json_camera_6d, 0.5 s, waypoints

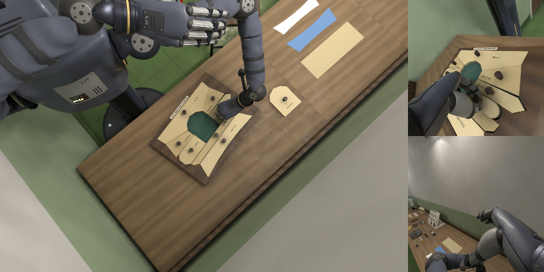R -10 -256 533, 55 -42 73, 82 43 -38, 96, tips 15 -12 123, 21 106 124, 4 106 125, -13 107 122, -28 104 102. L 93 -112 1172, -1 17 98, 94 -33 7, 10, tips 15 -35 124, 22 -60 125, 5 -60 126, -13 -54 122, -28 -56 109. Camera 1181, 1 -17 -99
{"right": {"position": [-0.010, -0.256, 0.533], "rotation": [0.153, -0.802, -0.577, 0.823, 0.427, -0.376], "gripper": 0.096, "thumb": [0.015, -0.012, 0.123], "index": [0.021, 0.106, 0.124], "middle": [0.004, 0.106, 0.125], "ring": [-0.013, 0.107, 0.122], "little": [-0.028, 0.104, 0.102]}, "left": {"position": [0.093, -0.112, 1.172], "rotation": [-0.335, -0.928, 0.160, 0.942, -0.328, 0.072], "gripper": 0.010, "thumb": [0.015, -0.035, 0.124], "index": [0.022, -0.060, 0.125], "middle": [0.005, -0.060, 0.126], "ring": [-0.013, -0.054, 0.122], "little": [-0.028, -0.056, 0.109]}}

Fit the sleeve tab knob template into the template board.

{"right": {"position": [-0.011, -0.256, 0.533], "rotation": [0.153, -0.802, -0.577, 0.823, 0.427, -0.376], "gripper": 0.096, "thumb": [0.015, -0.012, 0.123], "index": [0.021, 0.106, 0.124], "middle": [0.004, 0.106, 0.125], "ring": [-0.013, 0.107, 0.122], "little": [-0.028, 0.104, 0.102]}, "left": {"position": [0.093, -0.111, 1.179], "rotation": [-0.336, -0.928, 0.161, 0.942, -0.328, 0.073], "gripper": 0.000, "thumb": [0.015, -0.052, 0.118], "index": [0.020, -0.050, 0.122], "middle": [0.005, -0.051, 0.122], "ring": [-0.013, -0.054, 0.122], "little": [-0.028, -0.056, 0.109]}}
